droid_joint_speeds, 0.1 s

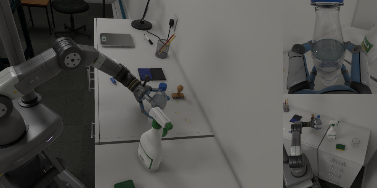R joints -71 61 71 -90 68 -95, 395 447 98, 97 -4 -26, -21 -70 -68, 86, tips 0 -51 123, 42 0 123, 0 48 124, -57 0 123. Torso joints 201. Camera 635 -148 723, -37 65 -66, 81 58 12

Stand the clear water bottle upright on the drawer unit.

[0.00, 0.00, 0.00, 0.00, 0.00, 0.00, 0.29, 0.000, -0.115, 0.000, -0.034, 0.000, 0.001, 0.000, 0.000, 0.000, 0.000, 0.000, 0.000, 0.000]
